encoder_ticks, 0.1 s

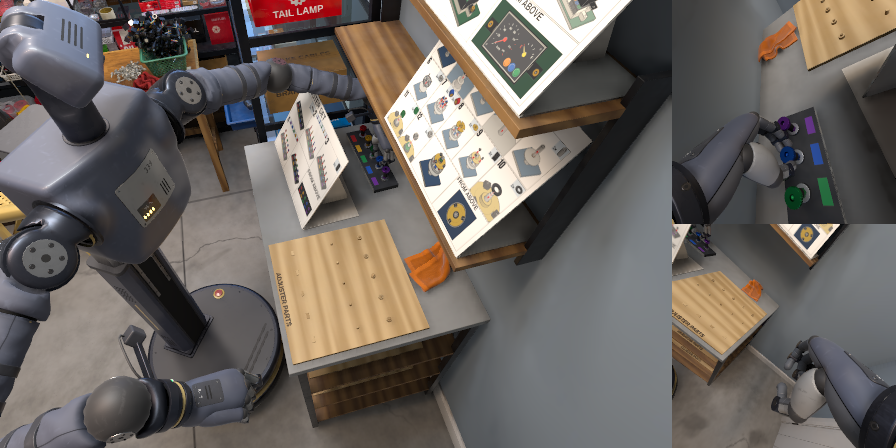R joints 36 77 -19 122 92 -74 -2, 441 -300 352, 0 0 -100, 76 65 0, 11, tips 17 28 107, 17 66 108, 6 43 74, -10 40 66, -21 39 60. L joints 38 66 -50 47 112 -59 -74, 483 604 67, -11 8 -99, -81 58 14, 20, tips 15 -29 124, 24 -64 125, 6 -64 125, -10 -42 56, -22 -42 51. Torso joints 790. Base. Camera 661 -401 1082, -19 55 -81, 95 31 -1
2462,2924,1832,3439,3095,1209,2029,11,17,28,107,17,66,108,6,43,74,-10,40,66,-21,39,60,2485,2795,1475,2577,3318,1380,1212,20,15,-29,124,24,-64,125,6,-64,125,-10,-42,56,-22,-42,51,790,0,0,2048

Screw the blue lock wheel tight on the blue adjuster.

2461,2926,1833,3440,3096,1210,2029,12,17,28,107,17,66,108,6,43,73,-10,40,66,-21,39,59,2560,2727,1480,2437,3288,1234,983,4,15,-40,121,23,-58,123,6,-59,123,-10,-42,56,-21,-41,51,790,0,0,2048
